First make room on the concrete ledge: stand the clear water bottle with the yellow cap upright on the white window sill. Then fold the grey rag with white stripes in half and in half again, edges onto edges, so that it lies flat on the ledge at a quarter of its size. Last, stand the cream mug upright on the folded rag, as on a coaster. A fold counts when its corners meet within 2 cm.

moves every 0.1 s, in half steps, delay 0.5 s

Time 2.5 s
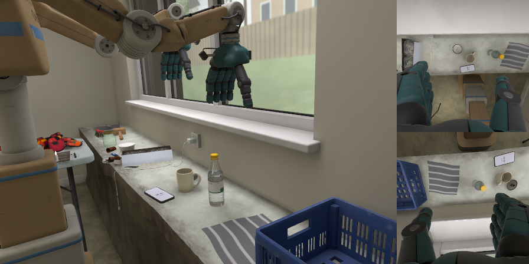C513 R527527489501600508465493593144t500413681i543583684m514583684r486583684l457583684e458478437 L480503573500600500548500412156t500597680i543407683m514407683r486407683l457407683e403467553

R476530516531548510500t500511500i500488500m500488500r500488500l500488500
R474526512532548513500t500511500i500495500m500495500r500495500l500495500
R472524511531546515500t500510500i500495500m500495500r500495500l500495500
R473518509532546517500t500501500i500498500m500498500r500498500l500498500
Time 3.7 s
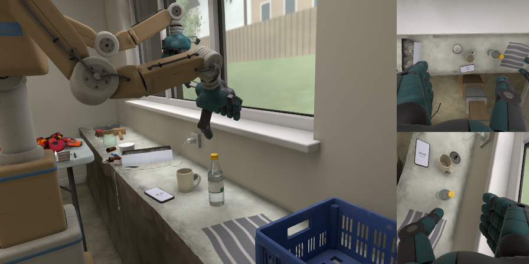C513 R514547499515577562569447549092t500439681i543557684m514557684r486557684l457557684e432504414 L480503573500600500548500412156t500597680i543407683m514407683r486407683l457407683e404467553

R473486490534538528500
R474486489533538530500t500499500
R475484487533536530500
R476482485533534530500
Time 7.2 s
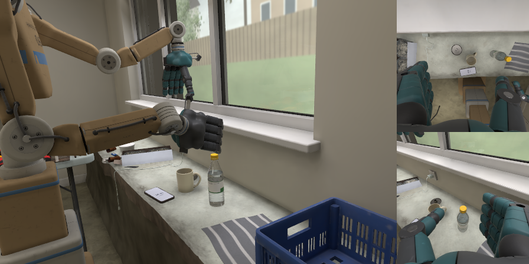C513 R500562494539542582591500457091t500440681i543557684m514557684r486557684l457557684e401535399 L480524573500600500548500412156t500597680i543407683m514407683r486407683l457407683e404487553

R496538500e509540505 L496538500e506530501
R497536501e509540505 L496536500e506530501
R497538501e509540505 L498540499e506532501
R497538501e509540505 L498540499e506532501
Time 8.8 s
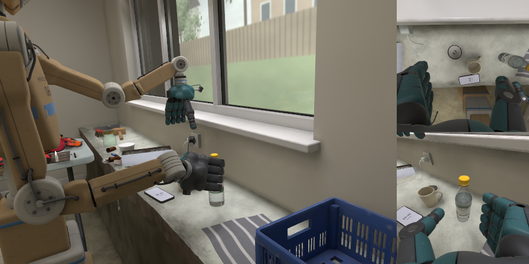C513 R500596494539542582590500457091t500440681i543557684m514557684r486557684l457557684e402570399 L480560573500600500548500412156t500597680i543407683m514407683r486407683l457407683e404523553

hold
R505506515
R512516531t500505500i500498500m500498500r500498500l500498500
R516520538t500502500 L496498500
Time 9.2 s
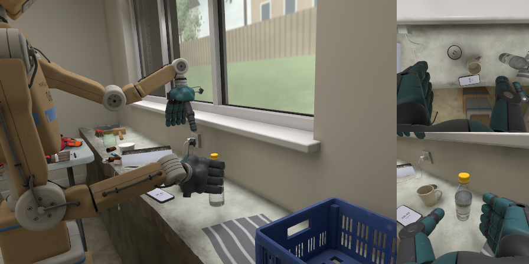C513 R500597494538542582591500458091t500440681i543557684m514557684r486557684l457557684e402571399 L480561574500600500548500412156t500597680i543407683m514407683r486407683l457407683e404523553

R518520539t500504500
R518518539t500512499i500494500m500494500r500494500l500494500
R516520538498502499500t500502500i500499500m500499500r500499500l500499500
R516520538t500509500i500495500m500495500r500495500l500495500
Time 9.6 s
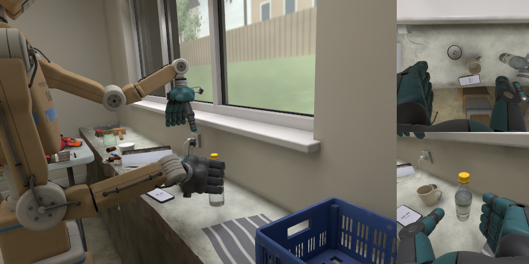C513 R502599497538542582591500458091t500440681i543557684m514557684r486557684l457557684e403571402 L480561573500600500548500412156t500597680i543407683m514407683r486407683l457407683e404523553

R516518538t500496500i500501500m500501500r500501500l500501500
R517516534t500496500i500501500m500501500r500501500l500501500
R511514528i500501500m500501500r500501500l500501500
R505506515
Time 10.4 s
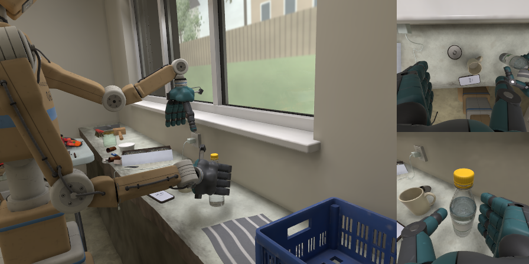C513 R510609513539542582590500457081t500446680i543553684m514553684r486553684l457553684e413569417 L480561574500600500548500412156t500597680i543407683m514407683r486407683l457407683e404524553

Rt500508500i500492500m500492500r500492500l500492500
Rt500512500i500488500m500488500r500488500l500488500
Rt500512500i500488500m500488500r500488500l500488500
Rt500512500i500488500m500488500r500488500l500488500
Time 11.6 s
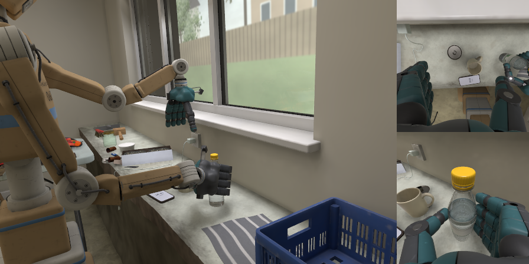C513 R510609514539543582590500457055t500458680i543540683m514540683r486540683l457540683e414569418 L480561574500600500548500412156t500597680i543407683m514407683r486407683l457407683e404524553

hold
hold
hold
R498496499
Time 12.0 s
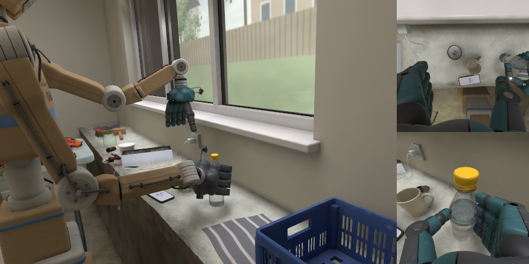C513 R510609514539543582590499457053t500460679i543538683m514538683r486539683l457538683e413569418 L480561574500600500548500412156t500597680i543407683m514407683r486407683l457407683e404524553

hold
hold
R498474499
R498446499
R499416502503502499500
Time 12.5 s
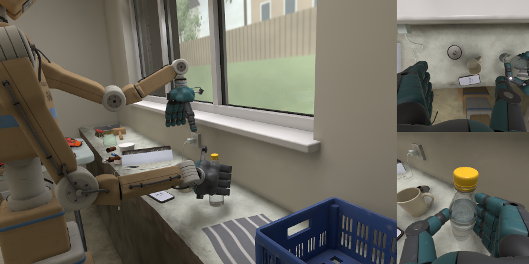C513 R511609514539542582590499457052t500460679i543538683m514538683r486538683l457538683e414569418 L480561574500600500548500412156t500597680i543407683m514407683r486407683l457407683e404524553

R497400501503504499500
R497388501500506500500
R499386502500506500500
R498386503501506498500
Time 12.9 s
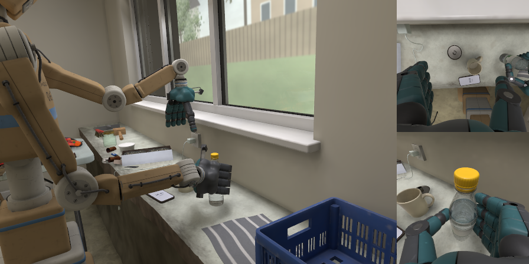C513 R511605514539543581590500457052t500460679i543538683m514538683r486538683l457538683e413569417 L480561574500600500548500412156t500597680i543407683m514407683r486407683l457407683e404524553

R498388503501504498500
R498386503501504498500
R499384502501504498500
R499386502503506499500
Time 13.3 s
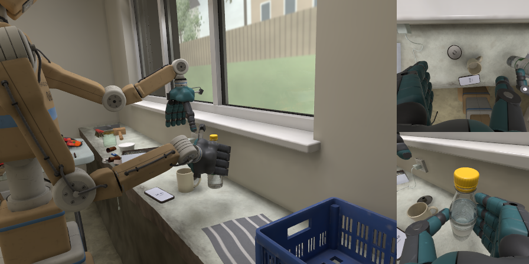C513 R510583513542543580588500453052t500460679i543538683m514538683r486538683l457538683e413569417 L480561573500600500548500412156t500597680i543407683m514407683r486407683l457407683e404524553

R499386502503506499500
R499386502501504498500
R502386504501504498500
R518394513500506500500
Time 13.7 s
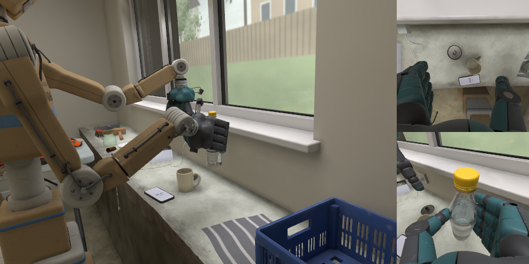C513 R510560513546543578586499450052t500460679i543538683m514538683r486538683l457538683e418567419 L480561574500600500548500412156t500597680i543407683m514407683r486407683l457407683e404524553

R537408523500508500500
R562436536501508498500
R579464544501506498500
R586484547501506498500
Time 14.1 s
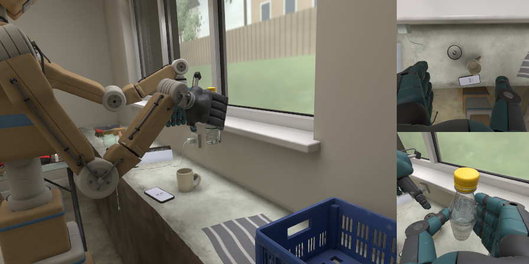C513 R511535514549542576584500445052t500460679i543538683m514538683r486538683l457538683e429562422 L480561573500600500548500412156t500597680i543407683m514407683r486407683l457407683e404524553

R588490548501506498500
R586492547501508498500
R585494545499508497500
R575504542499506497500
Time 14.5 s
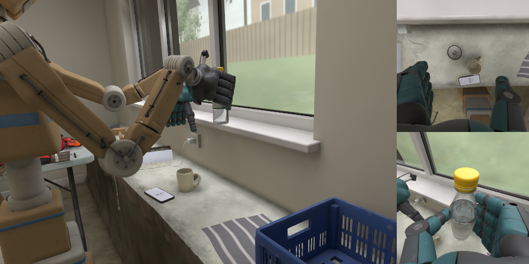C513 R524524521552543574581500442052t500460679i543538683m514538683r486538683l457538683e444551430 L480561574500600500548500412156t500597680i543407683m514407683r486407683l457407683e404524553

R560516532502506497500
R533528516
R508536503
R497532498
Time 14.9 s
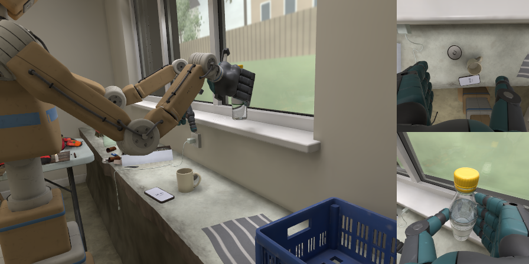C513 R544524532556543571579500438052t500460679i543538683m514538683r486538683l457538683e454539438 L480561574500600500548500412156t500597680i543407683m514407683r486407683l457407683e404524553

R494522499
hold
R496498500
hold
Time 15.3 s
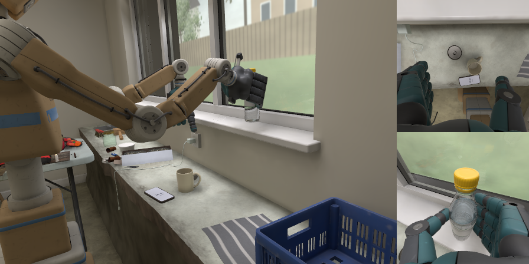C513 R554531537558542570577500437052t500460679i543538683m514538683r486538683l457538683e456536441 L480561574500600500548500412156t500597680i543407683m514407683r486407683l457407683e404524553

hold
R496496500t500509498i500496499m500496499r500495499l500495499
Rt500499500i500499500m500499500r500499500l500499500
Ri500501500m500501500r500501500l500501500
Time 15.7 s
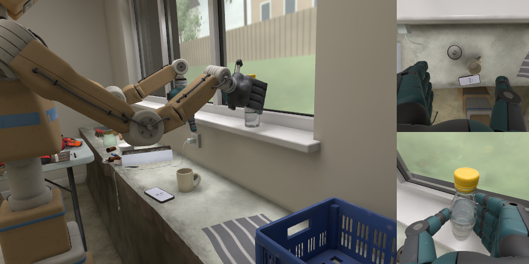C513 R553534537558542570577500436052t500460679i543538683m514538683r486538683l457538683e455537441 L480561574500600500548500412156t500597680i543407683m514407683r486407683l457407683e404524553

Rt500499500i500502500m500502500r500502500l500502500
Rt500499500i500502500m500502500r500503500l500502500
Rt500499500i500503500m500503500r500503500l500503500
Rt500492500i500508500m500508500r500509500l500508500
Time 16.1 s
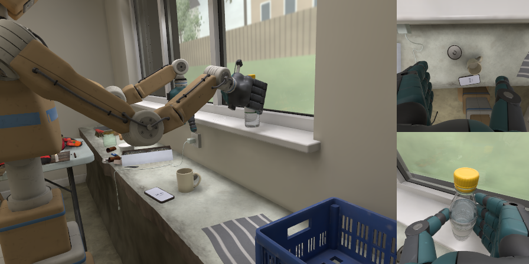C513 R553534537558542570577500436055t500457679i543538683m514538683r486538683l457538683e455538441 L480561574500600500548500412156t500597680i543407683m514407683r486407683l457407683e404524553

Rt500485500i500512500m500512500r500515500l500512500
Rt500484500r500511500
Rt500490500r500506500
Rt500497500
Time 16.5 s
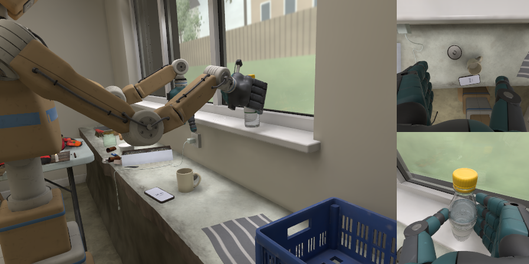C513 R553534537558542570577500436060t500456679i543542683m514542683r486542683l457542683e455537441 L480561574500600500548500412156t500597680i543407683m514407683r486407683l457407683e404524553

R498496499
hold
hold
hold
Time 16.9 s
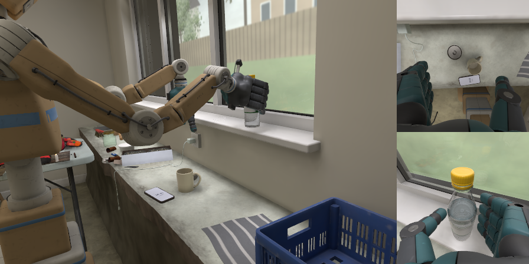C513 R553534537558542570577500436083t500443680i543552683m514552683r486552683l457552683e455537441 L480561574500600500548500412156t500597680i543407683m514407683r486407683l457407683e404524553

R479494480t500507500i500494500m500494500r500494500l500494500
R463490458t500512500i500489500m500489500r500489500l500489500
R447490437499500502500t500513500i500488500m500488500r500488500l500488500
R440492425497498501500t500513500i500488500m500488500r500488500l500488500
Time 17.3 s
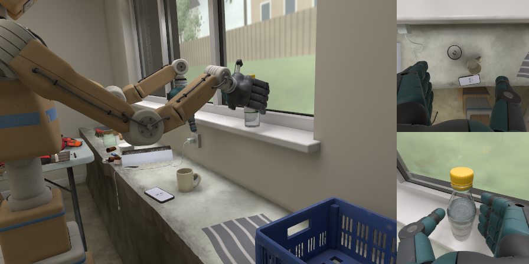C513 R553534537558542570577500436084t500442680i543553683m514553683r486553683l457553683e455537441 L480561574500600500548500412156t500597680i543407683m514407683r486407683l457407683e404524553

R446506417489490503500t500512500i500488500m500488500r500488500l500488500 L497496498
R454520415481484505500t500512500i500488500m500488500r500488500l500488500
R467532421475480506500t500511500i500495500m500495500r500495500l500495500
R476540429470476507500t500510500i500495500m500495500r500495500l500495500
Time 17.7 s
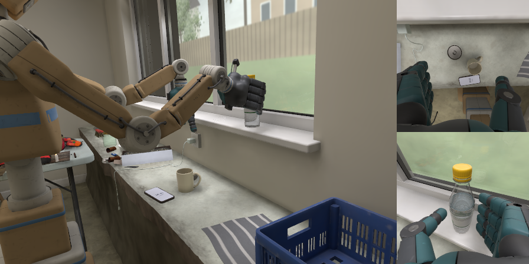C513 R547533529558542570577500436067t500450680i543544683m514544683r486544683l457544683e451544435 L480561574500600500548500412156t500597680i543407683m514407683r486407683l457407683e404524553

R481542432470476507500t500504500i500496500m500496500r500496500l500496500
R482546435470476507500t500504500
R485552437470476507500t500502500i500499500m500499500r500499500l500499500
R486554439470476507500t500507498i500498499m500498499r500498499l500498499
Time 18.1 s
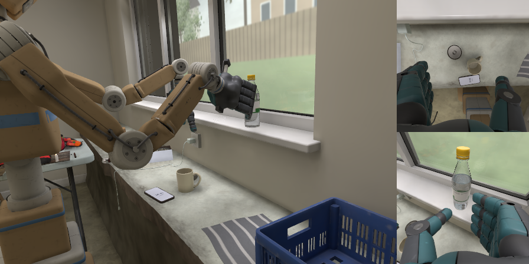C513 R536539509549554568584493446041t500464680i543531683m514531683r486531683l457531683e450548420 L480561573500600500548500412156t500597680i543407683m514407683r486407683l457407683e404524553

R489560442470476507500t500500501i500500501m500500501r500500501l500500501
R492562445470478507500t500504499i500498500m500498500r500498500l500498500
R493566446470478507500t500499501i500501500m500501500r500501500l500501500
R492570448468478506500
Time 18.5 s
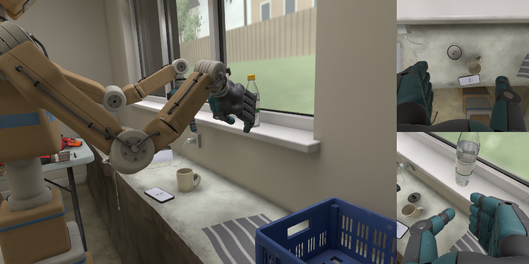C513 R533549497537569563591487461033t500468680i543527683m514527683r486527683l457527683e454545409 L480561573500600500548500412156t500597680i543407683m514407683r486407683l457407683e404524553

R494572449468478506500i500501500m500501500r500501500l500501500
R494572449470478507500
R496574450471478505500
R496576450469478504500
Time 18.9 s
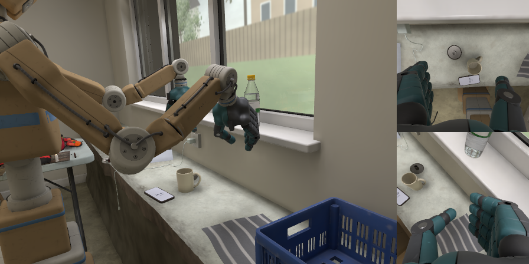C513 R532564484523583551597485481030t500471680i543526683m514526683r486526683l457526683e455543406 L480561573500600500548500412156t500597680i543407683m514407683r486407683l457407683e404524553

R494574449469478504500
R493572451469480504500
R495572452469480504500
R495568455471480505500
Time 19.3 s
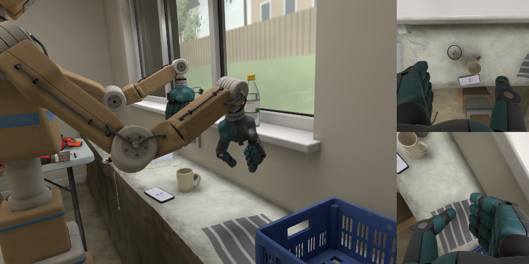C513 R531581472511593534599488501032t500469680i543527683m514527683r486527683l457527683e455543408 L480561573500600500548500412156t500597680i543407683m514407683r486407683l457407683e404524553

R494556464476484504500
R494540472483488501500
R497518486489494498500
R498500496497498498500
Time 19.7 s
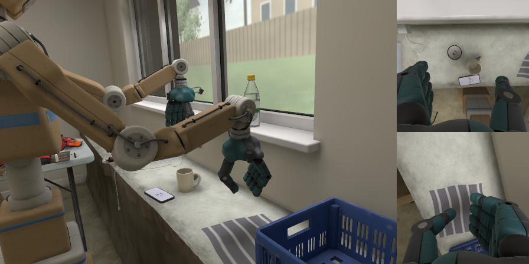C513 R530601460502599511597496522032t500469680i543527683m514527683r486527683l457527683e455544413 L480561573500600500548500412156t500597680i543407683m514407683r486407683l457407683e404524553

hold
hold
R497518501i500501500m500501500r500501500l500501500
R497540501
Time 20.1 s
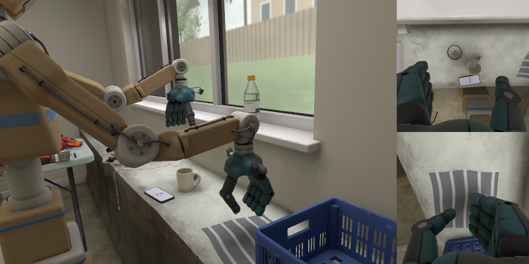C513 R530609455500600500595500530032t500469680i543527683m514527683r486527683l457527683e455544417 L480561573500600500548500412156t500597680i543407683m514407683r486407683l457407683e404524553

R497556501
R499560502
R497554501
R496540500
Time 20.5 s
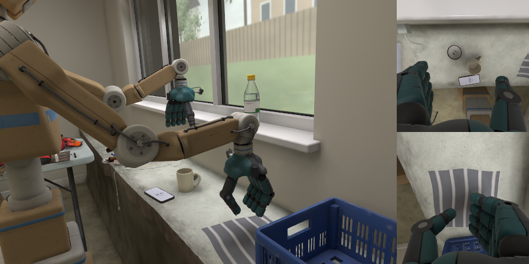C513 R530610455500600500595500530032t500469680i543528683m514528683r486528683l457528683e455544417 L480561573500600500548500412156t500597680i543407683m514407683r486407683l457407683e404524553

R496530500
R496526500
R496514500
hold
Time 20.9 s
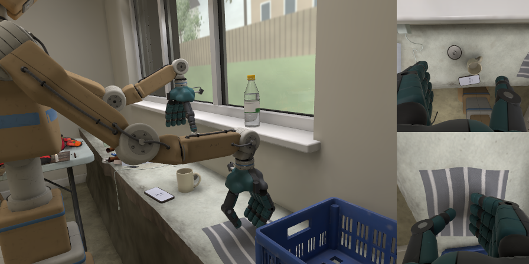C513 R530625455499600500595501530033t500469680i543528683m514528683r486528683l457528683e455543421 L480561573500600500548500412156t500597680i543407683m514407683r486407683l457407683e404524553

Rt500499500
hold
hold
R494500499
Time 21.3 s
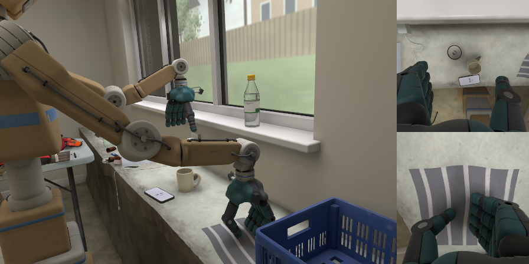C513 R530631455500600500595500530033t500469680i543528683m514528683r486528683l457528683e456542423 L480561573500600500548500412156t500597680i543407683m514407683r486407683l457407683e404524553

R494504499
hold
hold
R478504520500498500500t500499501
R464506539500496500500
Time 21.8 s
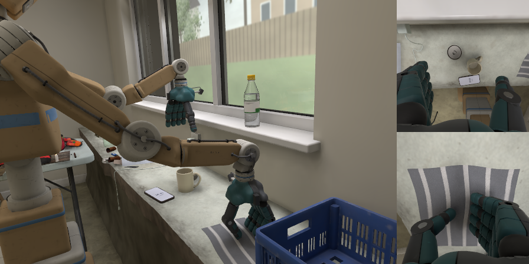C513 R531631455500600500595500530033t500469680i543528683m514528683r486528683l457528683e456542423 L480561573500600500548500412156t500597680i543407683m514407683r486407683l457407683e404524553

R457506546500496500500
R461508537500496500500
R473508521
R483508508i500500501
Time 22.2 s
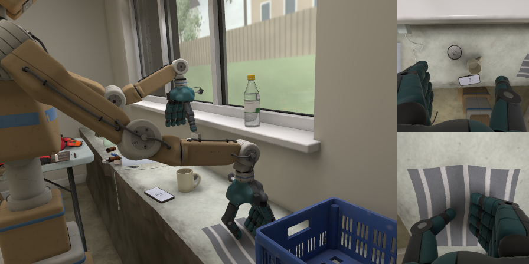C513 R530631456500600500595500531033t500469680i543528683m514528683r486528683l457528683e455542424 L480561573500600500548500412156t500597680i543407683m514407683r486407683l457407683e404524553

Rm500499500
Rt500497502m500499501
R491504499i500499501
R491486499
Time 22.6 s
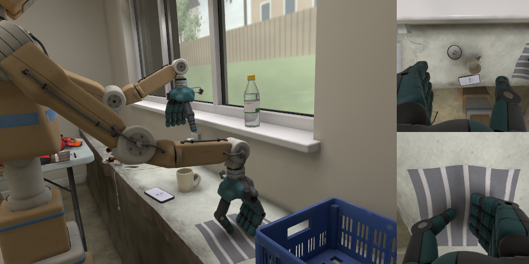C513 R524631464500600500594500533032t500470680i543528683m514528683r486528683l457528683e451546427 L480561573500600500548500412156t500597680i543407683m514407683r486407683l457407683e404524553

R490466505t500497501
R489446529t500499500
R485436554t500500499i500500499m500500499
R482442571t500501499i500500499m500500499
R480450574i500501500m500501500
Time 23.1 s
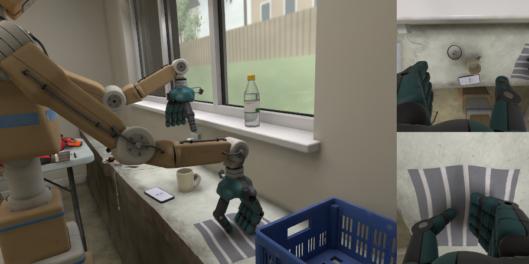C513 R523630464499600500594501533033t500469681i543528684m514528684r486528684l457528684e450547426 L480561574500600500548500412156t500597680i543407683m514407683r486407683l457407683e404524553

R483462558i500500501m500500501
R489472540
R493484519
hold
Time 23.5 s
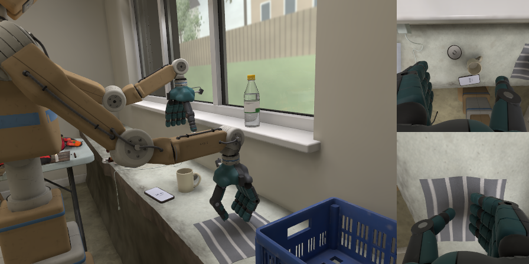C513 R521619474500600501594499533034t500468681i543528683m514528683r486528683l457528683e449547430 L480561573500600500548500412156t500597680i543407683m514407683r486407683l457407683e404524553

hold
hold
R495516504t500501500i500499500m500499500r500499500l500499500
R492534509500498500500
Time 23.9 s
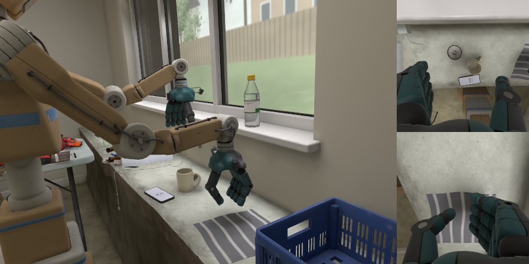C513 R519613484500600500594500533034t500469680i543528684m514528684r486528684l457528684e449545437 L480561574500600500548500412156t500597680i543407683m514407683r486407683l457407683e404524553

R493546512
R493550512501498498500
R493544507
R494534501
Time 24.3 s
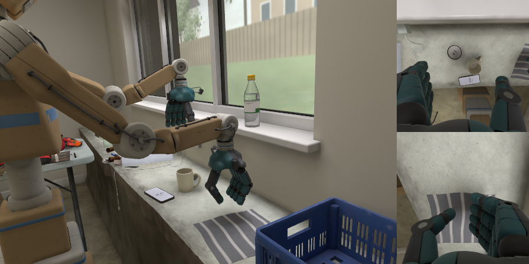C513 R519615484500600500594500533033t500469680i543528684m514528684r486528684l457528684e449545437 L480561573500600500548500412156t500597680i543407683m514407683r486407683l457407683e404524553

R496528500
R495522497
R495510497
hold
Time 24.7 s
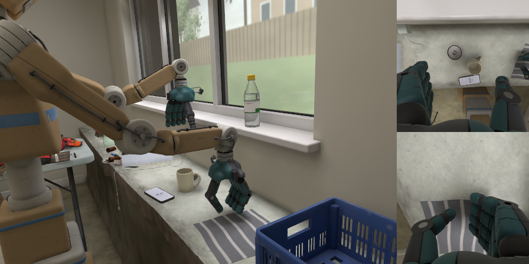C513 R518626487499600500594501534032t500469680i543528684m514528684r486528684l457528684e450543441 L480561574500600500548500412156t500597680i543407683m514407683r486407683l457407683e404524553

hold
Rt500503500i500497500m500497500r500497500l500497500
Rt500505500i500495500m500495500r500495500l500495500
Ri500495500m500495500r500495500l500495500
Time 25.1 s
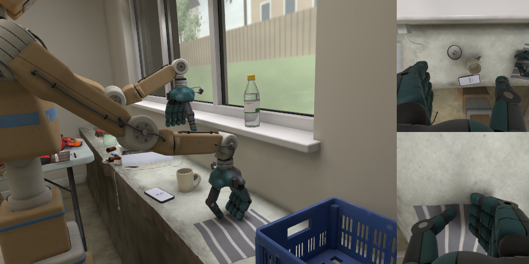C513 R518630487500600500594500535032t500470680i543527684m514527684r486527684l457527684e451541443 L480561573500600500548500412156t500597680i543407683m514407683r486407683l457407683e404524553

Rt500505500i500495500m500495500r500495500l500495500
Rt500504500i500495500m500495500r500495500l500495500
Rt500504500i500495500m500495500r500495500l500495500
Rt500504500i500495500m500495500r500495500l500495500
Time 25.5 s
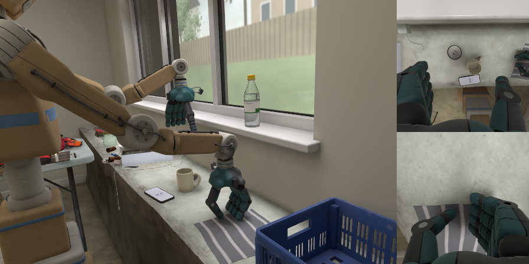C513 R518630487500600500594500535026t500472680i543524683m514524683r486524683l457524683e451540443 L480561574500600500548500412156t500597680i543407683m514407683r486407683l457407683e404524553

Ri500495500m500495500r500495500l500495500
Rt500503500i500496500m500496500r500496500l500496500
Rt500503500i500496500m500496500r500496500l500496500
Ri500496500m500496500r500496500l500496500
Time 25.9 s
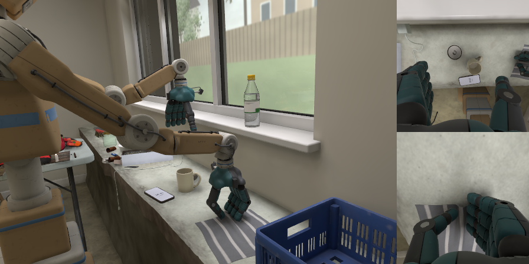C513 R519631487500600500594500535017t500475680i543519683m514519683r486519683l457519683e451540443 L480561574500600500548500412156t500597680i543407683m514407683r486407683l457407683e404524553

Rt500503501i500496500m500496500r500496500l500496500
Ri500496500m500496500r500496500l500496500
Rt500503501i500496501m500496501r500496501l500496501
Rt500503501i500496501m500496501r500496501l500496501
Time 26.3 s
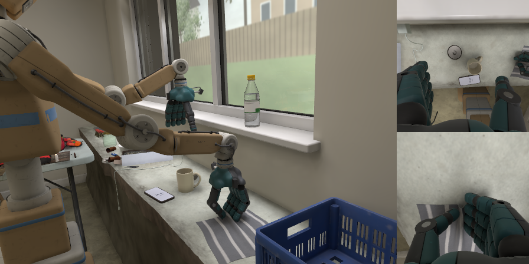C513 R519631487500600500594500535008t500479679i543513683m514513683r486513683l457513683e451540443 L480561574500600500548500412156t500597680i543407683m514407683r486407683l457407683e404524553

Rt500504500i500496500m500496500r500496500l500496500
Rt500504500i500496500m500496500r500496500l500496500
Rt500500501i500499500m500499500r500499500l500499500
Rt500503499i500498499m500498499r500498499l500498499
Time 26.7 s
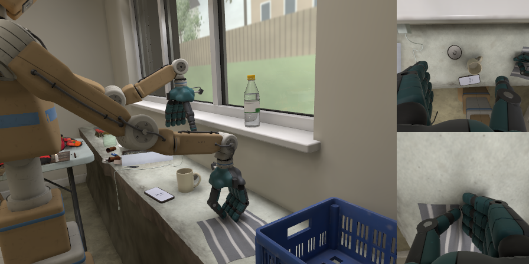C513 R518630487500600500594500535000t500482680i543508683m514508683r486508683l457508683e451540443 L480561574500600500548500412156t500597680i543407683m514407683r486407683l457407683e404524553

Rt500506498i500497499m500497499r500497499l500497499
Rt500508497i500496498m500496498r500496498l500496498
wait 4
R501484494508502503500
R510462492517504506500
R520444491522506506500
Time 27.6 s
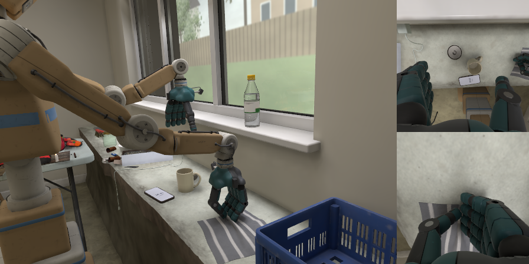C513 R519630487500600500594500535000t500483680i543505683m514505683r486505683l457505683e451540443 L480561574500600500548500412156t500597680i543407683m514407683r486407683l457407683e404524553

R520438491525508509500
R521436492528508508500
R524438491528506508500
R522438490529506506500
R519442488528506503500
